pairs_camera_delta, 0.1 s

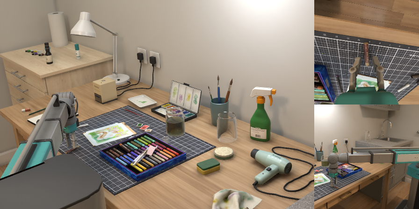R -351 164 1756, 8 92 38, -76 -19 62, 26. Camera 826, -7 -92 -38

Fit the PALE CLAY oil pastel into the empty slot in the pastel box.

position x=+1 y=+16 z=+7
